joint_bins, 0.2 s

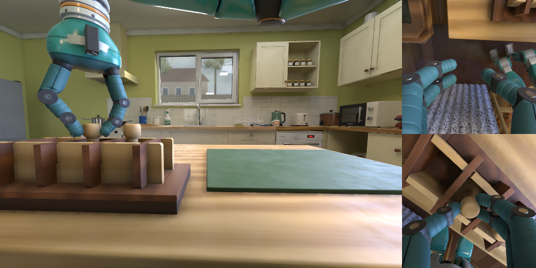R joints 132 37 -79 90 106 -89 150, 474 45 102, 3 1 -100, 37 -93 0, 19, tips 0 -19 146, 12 17 147, -12 17 147. L joints 137 92 -82 112 -63 102 -62, 428 289 190, 0 0 -100, -41 -91 0, 34, tips 0 26 145, 12 -25 147, -12 -25 147. Torso joints 379. Base. Head -21 4. Camera 181 -32 109, 93 -35 -8, -35 -94 0

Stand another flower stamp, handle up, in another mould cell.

132 129 129 127 132 125 127 49 128 126 128 128 131 128 128 131 128 128 128 128 128 128 128 128 69 128 128 128 128 128 128 128 128 128 128 128 128 128 128 128
